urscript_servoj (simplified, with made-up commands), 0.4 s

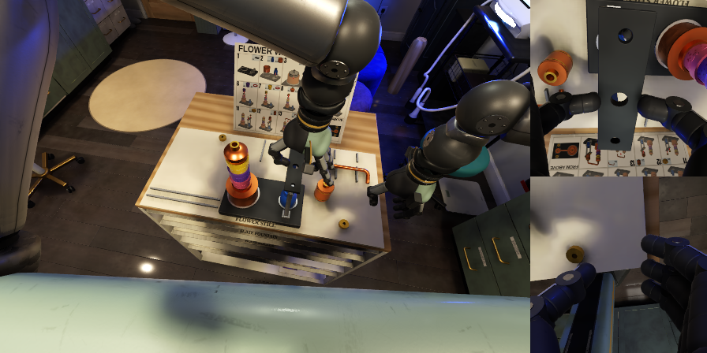R joints 107 65 -113 133 -79 -1 -102, 382 -301 991, 0 0 -100, -21 -98 0, 40, tips 0 -30 144, 23 28 146, 0 28 146, -23 28 147. L joints 124 -3 -112 103 -65 28 97, 425 -57 1085, 1 9 -100, 14 99 9, 29, tips 0 25 129, 23 -84 143, 0 -22 131, -23 -84 143. Torso joints 802. Base. Head 3 58. Camera 124 1 1515, 53 3 -85, 5 -100 0
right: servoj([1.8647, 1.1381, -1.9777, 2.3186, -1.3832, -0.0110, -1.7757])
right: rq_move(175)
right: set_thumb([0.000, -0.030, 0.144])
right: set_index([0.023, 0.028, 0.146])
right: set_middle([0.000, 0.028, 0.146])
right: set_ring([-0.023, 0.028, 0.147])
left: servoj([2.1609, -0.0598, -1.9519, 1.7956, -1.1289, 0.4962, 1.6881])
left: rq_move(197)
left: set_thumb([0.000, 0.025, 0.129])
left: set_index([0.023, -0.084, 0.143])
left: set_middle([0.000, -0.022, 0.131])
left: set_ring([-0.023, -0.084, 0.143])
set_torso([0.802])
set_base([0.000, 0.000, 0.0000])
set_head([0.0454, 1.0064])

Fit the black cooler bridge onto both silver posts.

right: set_ring([-0.023, 0.028, 0.146])
left: servoj([2.1563, -0.0541, -1.9588, 1.7958, -1.1274, 0.4908, 1.6815])
left: rq_move(226)
left: set_thumb([0.000, 0.013, 0.124])
left: set_index([0.023, -0.089, 0.139])
left: set_middle([0.000, -0.004, 0.122])
left: set_ring([-0.023, -0.085, 0.142])
set_base([0.000, 0.000, 0.0001])
